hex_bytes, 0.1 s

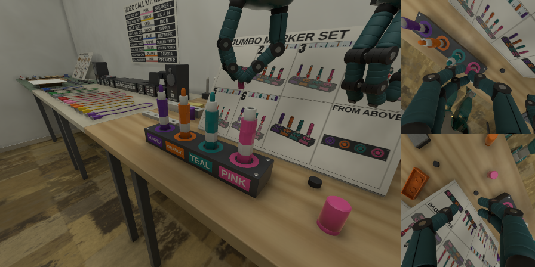R 238 38 220, 0 100 0, -96 0 -29, 35, tips 0 -27 146, 12 26 147, -12 26 147. L 71 21 286, -9 99 8, 99 10 -8, 0, tips 0 7 144, 12 -12 146, -12 -3 145. Base. Head 40 25. Camera 206, 0 42 91, 100 0 0

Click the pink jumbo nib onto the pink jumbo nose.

800800800800800800B8D80080080080080080080080080075E82380D800800800FFF800800800800800800800800800800800800800800
